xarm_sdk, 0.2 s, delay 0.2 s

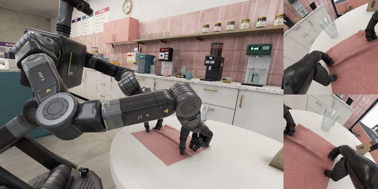R 615 -325 15, -5 12 -99, 83 56 2, 40, tips 15 19 125, 25 76 127, 6 72 125, -10 40 63, -21 39 57. L 508 -165 16, 9 -9 -99, -83 -56 -2, 37, tips 15 -21 125, 24 -73 126, 7 -72 125, -10 -41 63, -21 -40 57. Camera 425 -795 279, 4 98 -18, 100 -3 7
right.set_servo_cartesian([615.4, -324.6, 15.2, 178.8, -7.3, 123.9])
right.set_gripper_position(359)
right.move_thumb(15.1, 18.6, 124.5)
right.move_index(24.9, 75.9, 126.5)
right.move_middle(6.3, 72.3, 124.8)
right.move_ring(-9.9, 40.5, 63.0)
right.move_little(-21.1, 39.2, 57.2)
left.set_servo_cartesian([508.1, -165.4, 15.6, -178.7, -7.3, -56.4])
left.set_gripper_position(326)
left.move_thumb(15.5, -20.7, 124.9)
left.move_index(24.3, -73.4, 126.4)
left.move_middle(7.0, -71.7, 125.4)
left.move_ring(-10.0, -40.6, 63.1)
left.move_little(-21.2, -39.6, 57.0)

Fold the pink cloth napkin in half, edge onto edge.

right.set_servo_cartesian([610.3, -325.8, 12.5, 179.2, -7.2, 122.3])
right.set_gripper_position(533)
right.move_thumb(15.0, 9.8, 123.7)
right.move_index(23.6, 80.3, 124.8)
right.move_middle(5.9, 87.6, 124.8)
right.move_ring(-9.9, 40.5, 66.0)
right.move_little(-21.1, 39.4, 60.0)
left.set_servo_cartesian([508.0, -163.6, 13.2, -179.0, -7.3, -58.0])
left.set_gripper_position(544)
left.move_thumb(14.4, -8.9, 123.5)
left.move_index(23.9, -80.9, 125.0)
left.move_middle(5.6, -87.4, 124.0)
left.move_ring(-10.0, -40.7, 65.4)
left.move_little(-21.0, -39.7, 58.9)
